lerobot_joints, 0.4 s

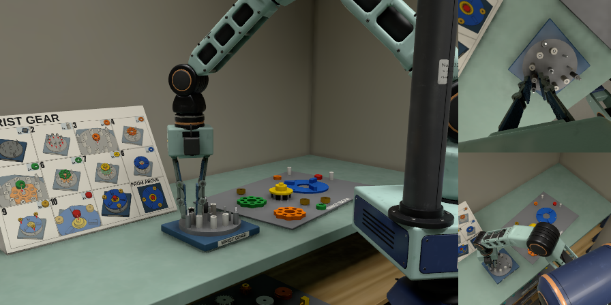R joints -57 39 4 95 -3 46 60, 299 454 66, 0 0 -100, 4 -100 0, 20. Torso joints 381. Base. Camera -691 492 386, 97 -12 -19, -12 -99 0
{"j1.pos": -56.8, "j2.pos": 38.9, "j3.pos": 3.6, "j4.pos": 95.2, "j5.pos": -3.1, "j6.pos": 46.2, "j7.pos": 59.5, "grip.pos": 14, "t1.pos": 381.2, "forward.pos": 0.0, "left.pos": 0.0, "turn_left.pos": 0.0}

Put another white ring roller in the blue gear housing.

{"j1.pos": -56.6, "j2.pos": 36.2, "j3.pos": 3.8, "j4.pos": 94.4, "j5.pos": -2.9, "j6.pos": 49.6, "j7.pos": 59.3, "grip.pos": 15, "t1.pos": 381.2, "forward.pos": -0.2, "left.pos": 0.0, "turn_left.pos": 0.0}
